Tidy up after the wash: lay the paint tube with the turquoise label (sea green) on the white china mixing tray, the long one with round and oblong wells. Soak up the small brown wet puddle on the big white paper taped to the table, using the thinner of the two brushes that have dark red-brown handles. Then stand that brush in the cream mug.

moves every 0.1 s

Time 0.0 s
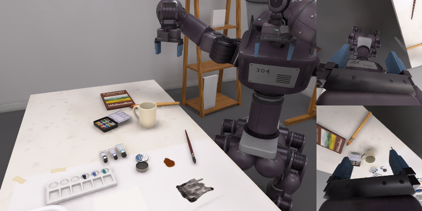C525 R512568526500600500590500456094e524533612 L601555463501600499410501545094e649549403

R500500500500500500460
R498502496500499500460
R495505491501498500460
R491511481501495500500
R486516472502493500460
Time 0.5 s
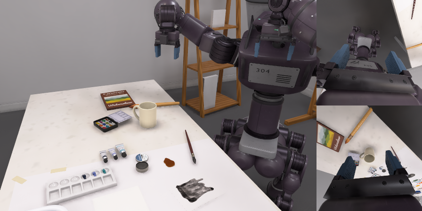C525 R509571521500600501592501461070e520532608 L601555463501600499410501545094e649549403

R482521464502490500460
R479523460503489500500
R478525457502489500500e461508454
R478525456502489500500e463512453
R478525456502488500500
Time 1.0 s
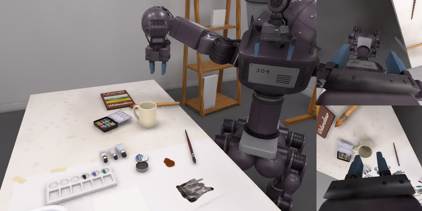C525 R498583500500600506598501479037e501534587 L601555463501600499410501545094e649549403

R478525456503488501500
R478525456503488501500
R478525456502489500500
R477525456502489500500
R477525456502488500500
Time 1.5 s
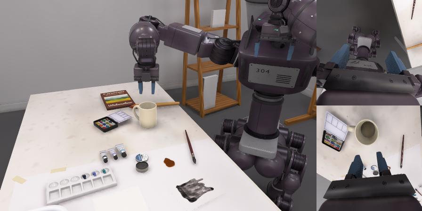C525 R487596478499599511600502499037e488543562 L601555463501600499410501545094e649549403

R478525456503488501500
R478525456503488501500e491520452
R477525456502489501500
R477523456502489500500
R477525457503488500500
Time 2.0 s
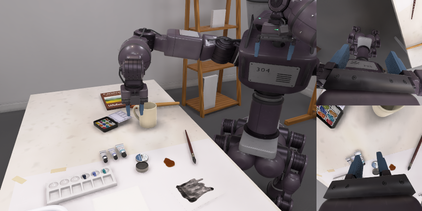C525 R476609456496599516598501519037e484554538 L601555464501600499410501545094e650548403

R477526456503488501500
R480525460502489501500
R483523465501490501500
R487521476501492501500
R492520487501494501500e503508484
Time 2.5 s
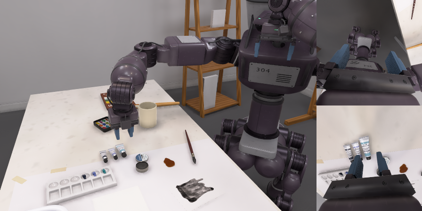C525 R467622440493598519593500536037e486565516 L601555463501600499410501545094e649548403

R496514496
R499505500500498500500
hold
R500498501
hold
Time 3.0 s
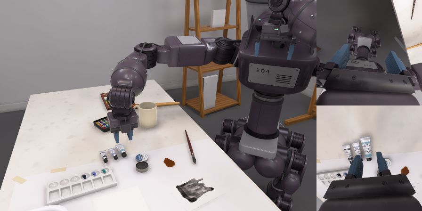C525 R467624439492598519592500539037e486566515 L601555463500600499410501545094e649549403

R499505500
R499508501
R498514501
R498519501
R499522501
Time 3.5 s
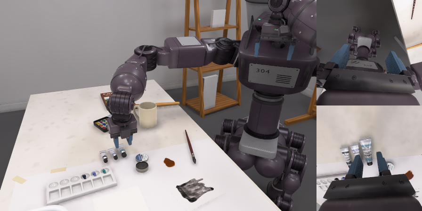C525 R466631440492598520592500538037e487568515 L601555463501600499410501545094e649549403

R500519500
R500516500
R500514500
R500510500
hold
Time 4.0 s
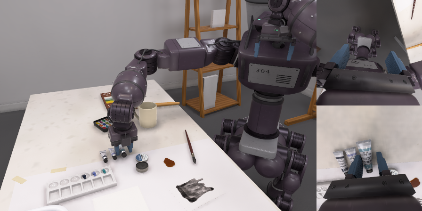C525 R466638440492598519592500539037e487572514 L601555463501600499410501545094e649549403

hold
R500500500500500500480
hold
hold
hold
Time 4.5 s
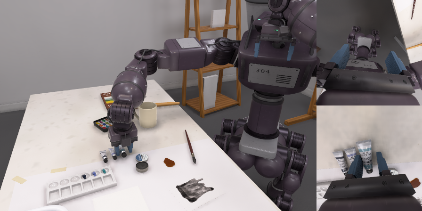C525 R466638440492598519592500539034e487572514 L601555463501600499410501545094e649549403

hold
hold
hold
hold
hold
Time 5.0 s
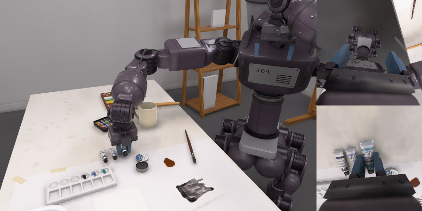C525 R466637440492598519592500539025e487572514 L601555463501600499410501545094e649549403

R500493500500500500490
R499485500500499500500
R499475500499494500500
R499472499498489501500e498484506
R497477493498484501500e500487501
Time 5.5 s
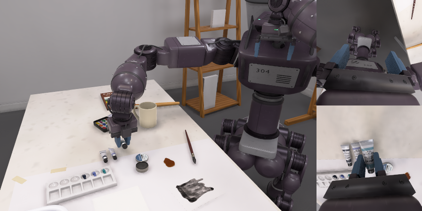C525 R466627439489598517588501548023e486568516 L601555463500600499410501545094e649549403

R495486487498481501500e502493494
R494494480498480501500
R492496477498480501500
R492498474498480502500
R491499473498481502504
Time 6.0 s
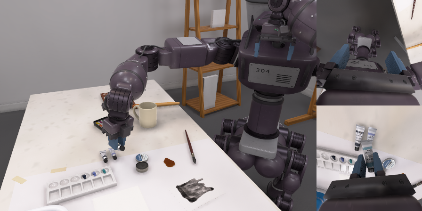C525 R462625430484598510568504573022e488567509 L601555463501600499410501545094e649549403

R491501473498481502500
R491501473497480501500
R491500473497480501500
R491500472497480501500
R491501472498481502500
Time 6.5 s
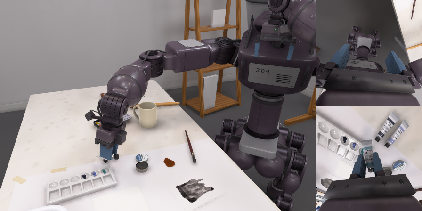C525 R457625415481598499536508593022e493570498 L601555463501600499410501545094e649549403

R492501473498481502500
R492501473497480502500
R492501474497480501500
R493504476498480501500
R494508479498481502500
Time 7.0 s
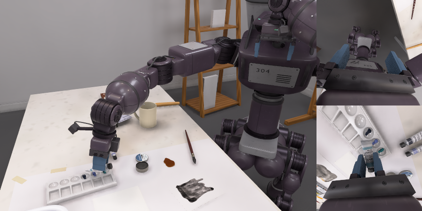C525 R453626402481598489501512599022e502573485 L601555463501600499410501545094e649549403

R496512486498483502500
R498515493498486501500
R499516498498491501500
R500514499499496500500
R500509500
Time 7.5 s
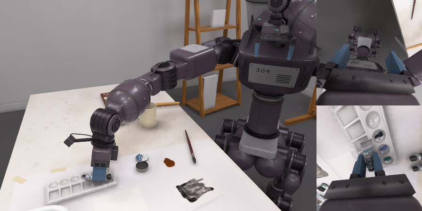C525 R452633399482597483484514598022e506578480 L601555463501600499410501545094e649549403

hold
hold
R500503500
hold
R500503500500500500515
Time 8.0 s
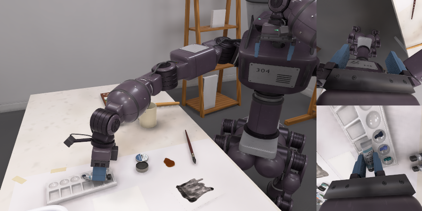C525 R452633399482597483484514598022e507578480 L601555463501600499410501545094e649549403

R500501500
R500500500
hold
hold
hold
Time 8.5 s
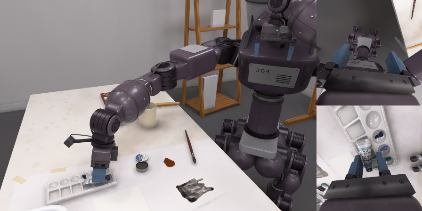C525 R452633399482597483484514598037e506578480 L601555463501600499410501545094e649549403

hold
hold
R500499500
R501493501
R503484504 L499501500
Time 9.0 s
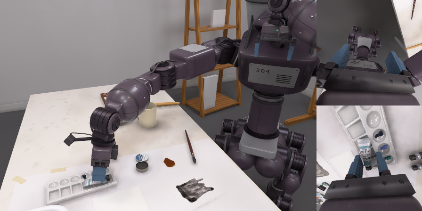C525 R453631399482597483484514598037e505577481 L601555463501600499410501545094e649549403

R503473510e481482522 L495505499500499500500e503495500
R501468517e477478529 L488512498500498500493e506490500
R492471529 L478522496500496500500e508484500
R483481542 L470530495500494500486e505481502
R475489549 L463536492500493500500e499483504
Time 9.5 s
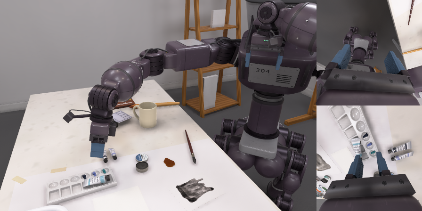C525 R449618413482597483484514598037e493569498 L591565462501600499408501538082e651543403

R474491550 L461539492500493501485e489496505
R475491550 L460541492500492501500
R475492550 L459541492500492501494
R474492549501500500500 L458541492500492501500
R474491549 L459541493500492501494
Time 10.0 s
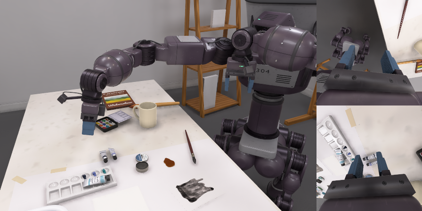C525 R436613438482597483484514598037e485564521 L571585458501600500403501525062e642548406

R475491549 L459542493500492501500
R475492549 L459542493500492500493
R475492548 L459542493500492500500
R475492549e500485533 L459541493500492501494
R474491550 L459541493500492501500
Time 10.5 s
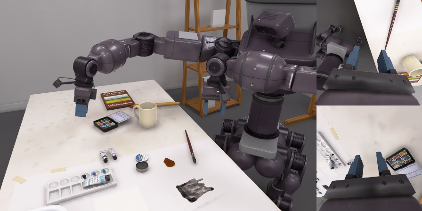C525 R423609463482597483484514598037e483558539 L550606454501600500401501512049e628560412

R474491549 L459541492500493501494
R475492548 L460541493500493501500
R475493548500500500500 L463540493499493501495
R477492545 L470537495499493501500
R479492541 L478535497500494501500
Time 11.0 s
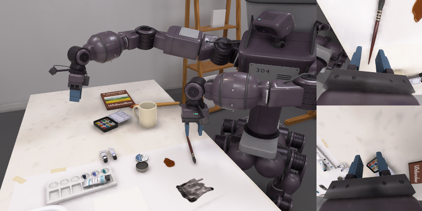C525 R411605488482597483484514598037e484553552 L532626451500600500400500499038e616571423

R484494530 L487530498500495501500
R489497521 L495523500500496500500
R495498510 L499512501
hold
R500500500
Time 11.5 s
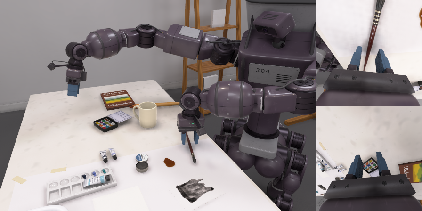C525 R407603495482597483484514598037e485552555 L530633451500600500400500495038e613577427

hold
hold
L500502500
L500505500
L500507500
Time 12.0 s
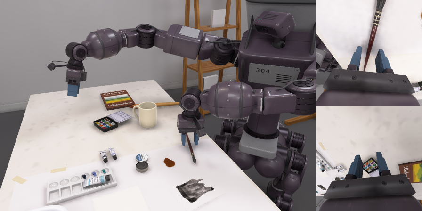C525 R407603495482597483484514598037e485552555 L530635451500600500400500495038e613577427

L501506500
L501505500
L500506500
L500506500
L500506500
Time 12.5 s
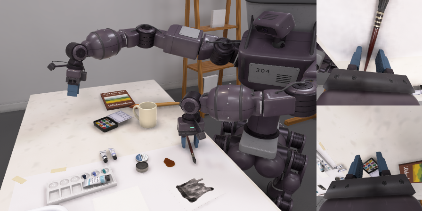C525 R407603495482597483484514598037e485552555 L530638451500600500400500495038e613579427

L500506500
L500500500
hold
hold
hold
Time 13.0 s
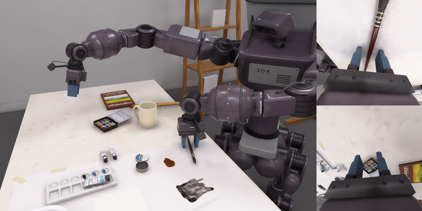C525 R407603495482597483484514598037e485552555 L530638451500600500400500495038e613579427

hold
hold
hold
L500499500500501500462
hold
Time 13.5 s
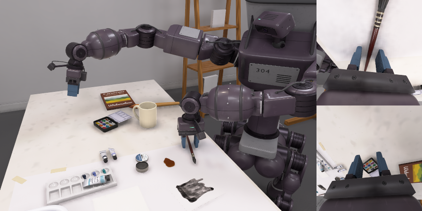C525 R407603495482597483484514598037e485552555 L530637451500600500400500496038e613579427

hold
hold
hold
hold
hold
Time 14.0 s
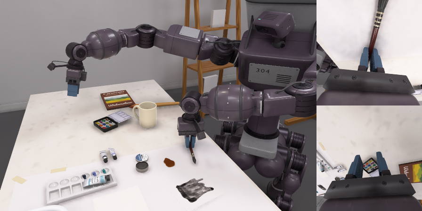C525 R407603495482597483484514598037e485552555 L530637451500600500400500496009e613579427

hold
hold
Le502510501
Le503517501
L500500500e502517501
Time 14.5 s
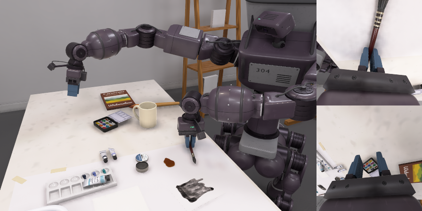C525 R407603495482597483484514598037e485552555 L530637451500600500400500496009e614582427

L500494500500501500500e501506500
L500488500501504500500
L500483501502509499500
L500485501503514498500
L500488498503517498500
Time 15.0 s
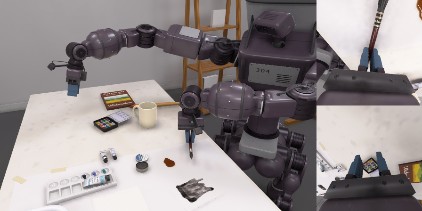C525 R407603495482597483484514598037e485552555 L530631451502600503401502510009e614582427

L501489495504519498500
L502490492504519498500
L502493490504519498500
L502496488504519498500
L502497486504520498500
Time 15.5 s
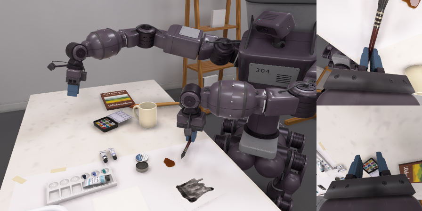C525 R407603495482597483484514598037e485552555 L531627447507599509410503543009e614579426

L502497486503520498500
L503498486503519498500
L502499487504519498500
L502501488504519498500
L501504491504519498500
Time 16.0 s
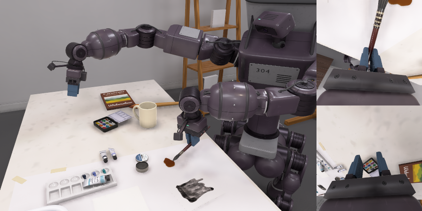C525 R407603495482597483484514598037e485552555 L532627440514598512430502571009e613578427

L501508494503518498500e496509507
L501510498502515498500e496514508
L501511500502511499500e497515507
L501509500501506499500e499510505
L501507500
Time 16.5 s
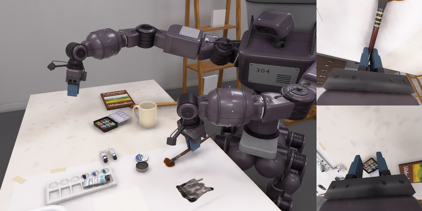C525 R407603495482597483484514598037e485552555 L532631439519597512446500584009e611583431

L500505500
hold
hold
hold
Le501504501
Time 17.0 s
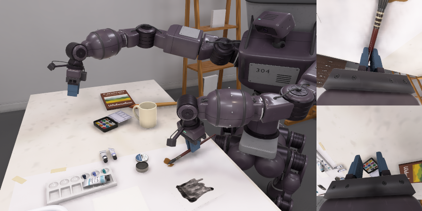C525 R407603495482597483484514598037e485552555 L532632439519597512446500584009e611584431

Le501510503
Le501514504
Le500515506
L500500501500501500500e500515507
L499500501e499511507
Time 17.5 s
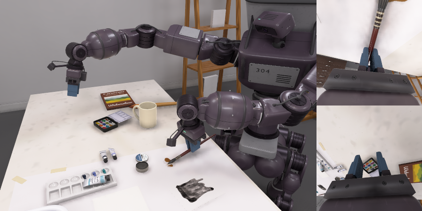C525 R407603495482597483484514598037e485552555 L532632439519597512446500584009e611590433

L497500503
L496500505
L495499505
L496499504
L497500502
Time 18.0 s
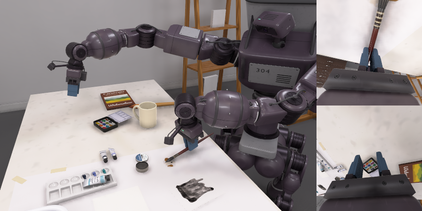C525 R407603495482597483484514598037e485552555 L530632441519597512446500584009e609591436

L499500499
L501500496
L502500494
L503500494
L503500494
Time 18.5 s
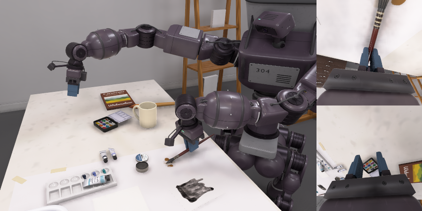C525 R407603495482597483484514598037e485552555 L531632439519597512446500584009e609590435

L504500494
L504500494
L504500494
L504500494e505497493
L505500495e506496492
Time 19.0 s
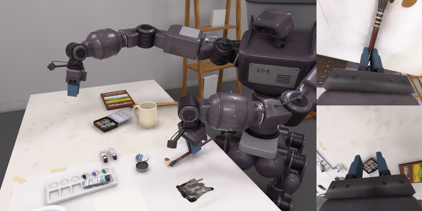C525 R407603495482597483484514598037e485552555 L533632436519597512446500584009e611590433

L505500498e506496492
L505500501e506498493
L503500504e504499495
L501500505e502500498
L499500507
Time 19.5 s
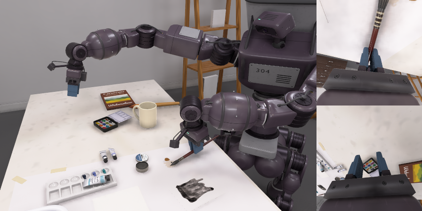C525 R407603495482597483484514598037e485552555 L535632437519597512446500584009e613589430

L498499507
L497500507
L496500506
L496500506
L496499506
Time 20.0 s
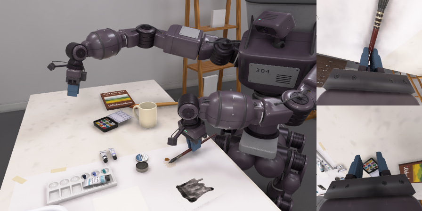C525 R407603495482597483484514598037e485552555 L533632440519597512446500584009e612589431

L496500506
L495500505
L495500505
L495500505
L496500504e497503506
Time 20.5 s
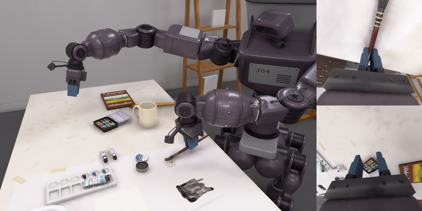C525 R407603495482597483484514598037e485552555 L531632443519597512446500584009e609589434

L498500502e499504504
hold
hold
hold
hold
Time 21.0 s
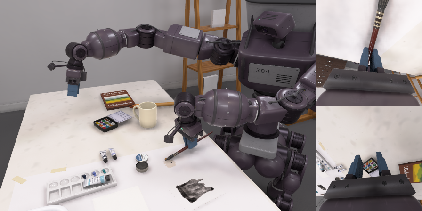C525 R407603495482597483484514598037e485552555 L530632443519597512446500584009e609590435

hold
L500501499500501501500
L499502499499502502500
L499503498499504502500
L499503498498505502500
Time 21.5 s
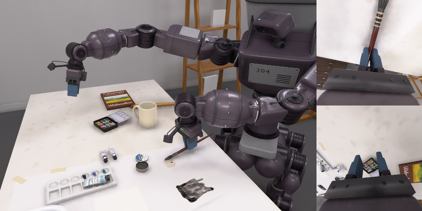C525 R407603495482597483484514598037e485552555 L530633443517598511450499586009e609590435

L499503498498505502500
L499502499499504502500
hold
hold
hold
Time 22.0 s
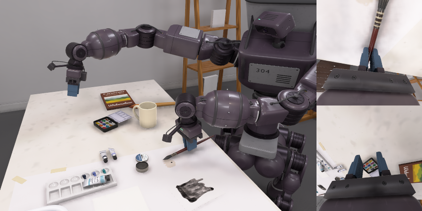C525 R407603495482597483484514598037e485552555 L530633442516598509453500588009e610590434

hold
hold
hold
hold
L500499500
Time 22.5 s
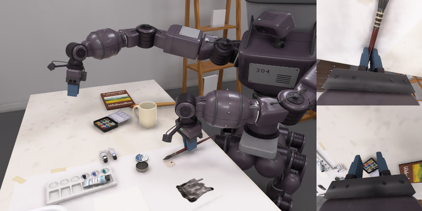C525 R407603495482597483484514598037e485552555 L530633442516598509453500588009e610590434

L500493500
L501485501
L505475506e505486489
L510471511e508479484
L511474512e508478484
